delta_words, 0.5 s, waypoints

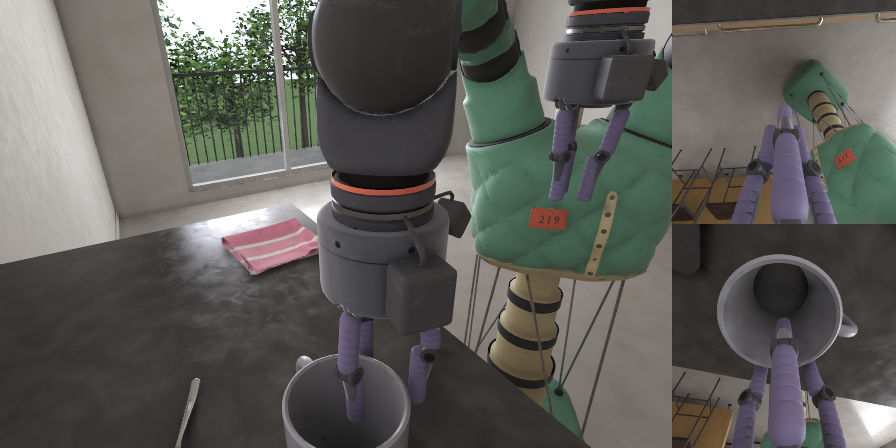R 26 240 226, 0 100 0, -98 0 21, 44. L 251 146 403, 0 100 0, -80 0 61, 19. Camera 333, -1 41 91, 100 3 0

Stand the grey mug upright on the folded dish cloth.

R right 0 tipaway 0 close 22 L right 0
